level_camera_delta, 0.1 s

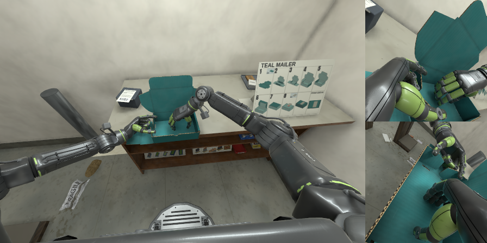R -9 510 407, 0 100 0, -99 0 -11, 57, tips 15 10 124, 21 83 125, 4 82 125, -13 83 122, -28 85 109. L -143 471 394, 98 17 8, 8 2 -100, 55, tips 24 1 125, 19 -94 127, 6 -44 73, -10 -40 65, -21 -40 58. Base. Head -4 49. Camera 1351, 0 75 66, 100 0 0

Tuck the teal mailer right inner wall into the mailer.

R500506501500500500500t500500500i500500500m501500500r500500500l500500500 L499512499498500501502t491501500i495498499m500500500r500500500l500500500 B500500500
